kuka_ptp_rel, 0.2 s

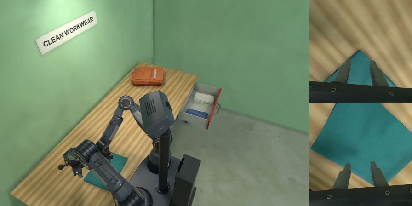R joints -4 55 31 108 -61 52 32, 396 -13 902, 0 0 -100, 70 -72 0, 41. L joints -24 56 -24 86 0 45 54, 530 122 902, -1 0 -100, 70 -71 0, 39. Torso joints 580. Base. Camera -226 523 2184, 32 -66 -68, -91 -42 -1

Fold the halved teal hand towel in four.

R: PTP_REL {A1 -4.96, A2 0.82, A3 -1.59, A4 0.22, A5 0.01, A6 -0.48, A7 9.90}
R: GRIP(36.8)
L: PTP_REL {A1 0.93, A2 -1.25, A3 1.67, A4 1.86, A5 -1.80, A6 -1.87, A7 -5.34}
